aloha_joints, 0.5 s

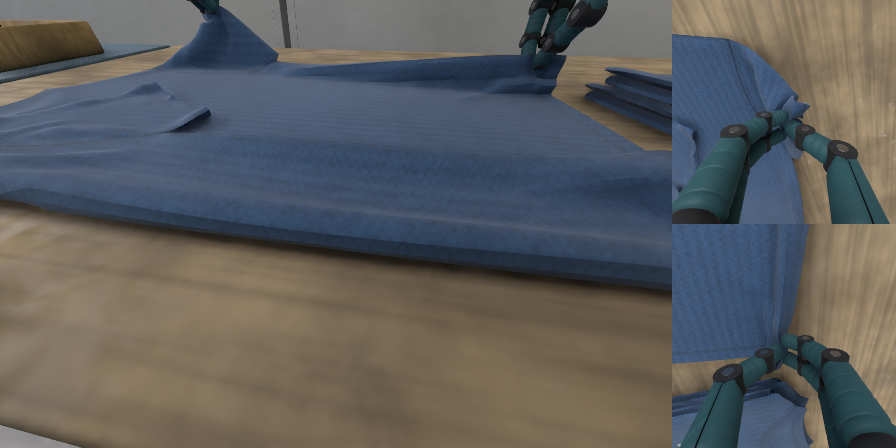R joints 99 39 -52 80 73 -101 44, 592 -78 49, 8 2 -100, 97 22 8, 0, tips 0 -8 146, 12 5 147, -12 4 147. L joints 83 76 -38 80 -97 104 14, 567 415 94, 2 1 -100, 99 -14 2, 0, tips 0 9 145, 12 -3 147, -12 -4 146. Torso joints 387. Base. Head 22 45. Camera 171 31 94, 66 27 -71, 37 -93 0
[1.456, 1.333, -0.658, 1.394, -1.685, 1.813, 0.237, 0.00, 0.000, 0.009, 0.145, 0.012, -0.003, 0.147, -0.012, -0.004, 0.146, 1.726, 0.687, -0.908, 1.393, 1.282, -1.763, 0.773, 0.00, 0.000, -0.008, 0.146, 0.012, 0.005, 0.147, -0.012, 0.004, 0.147, 0.387, 0.000, 0.000, 0.000, 0.384, 0.785]

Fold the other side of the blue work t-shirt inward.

[1.404, 1.529, -0.605, 1.677, -1.518, 1.802, 0.552, 0.00, 0.000, -0.012, 0.133, 0.012, 0.015, 0.137, -0.012, 0.013, 0.138, 1.698, 0.769, -0.901, 1.603, 1.274, -1.745, 0.888, 0.00, 0.000, 0.014, 0.133, 0.012, -0.013, 0.138, -0.012, -0.013, 0.138, 0.388, 0.000, 0.000, 0.000, 0.385, 0.785]
